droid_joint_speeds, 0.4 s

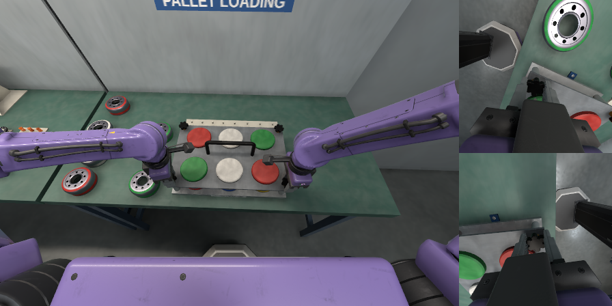R joints 149 23 19 136 -50 -40 159, 353 -191 100, 0 -1 -100, -100 -4 0, 34. L joints 114 60 56 133 -64 -87 -162, 367 195 106, 0 0 -100, 98 21 0, 34. Torso joints 803. Base. Head 0 57. Camera 120 0 645, 54 0 -84, 0 -100 0

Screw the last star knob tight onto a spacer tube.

[0.00, -0.01, 0.00, -0.01, 0.01, 0.00, 0.00, 0.49, 0.01, -0.01, -0.01, 0.01, 0.00, -0.01, 0.01, 0.49, 0.000, 0.000, 0.000, 0.000, 0.00, 0.00]
